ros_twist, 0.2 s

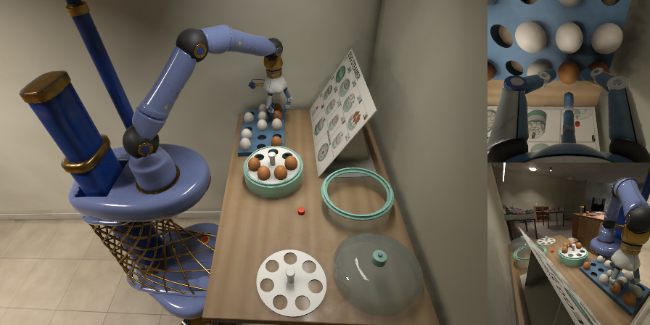R 459 377 76, 0 0 -100, 43 90 0, 45, tips 0 -31 146, 26 15 147, -26 15 147. Base. Camera 582 -702 780, -20 71 -67, 98 15 -13

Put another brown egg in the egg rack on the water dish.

twist: {linear: {x: -0.005, y: 0.001, z: -0.062}, angular: {x: 0.00, y: 0.00, z: 0.00}}
gripper: {position: 0.045}
thumb: {thumb_x: 0.000, thumb_y: 0.000, thumb_z: 0.000}
index: {index_x: 0.000, index_y: 0.000, index_z: 0.000}
middle: {middle_x: 0.000, middle_y: 0.000, middle_z: 0.000}
cmd_vel: {linear: {x: 0.000, y: 0.000}, angular: {z: 0.00}}
